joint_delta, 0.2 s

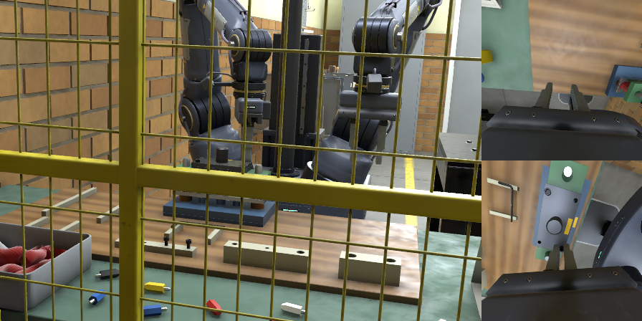R joints -48 27 -12 103 -12 63 113, 367 -7 138, 0 0 -100, -94 -34 0, 8. L joints -6 11 0 102 -21 70 14, 414 239 165, 0 0 -100, 0 -100 0, 37. Torso joints 480. Base. Camera 1566 296 376, -95 -25 -20, -26 96 4

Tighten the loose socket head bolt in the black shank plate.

R454506440499530497743514 B500500500
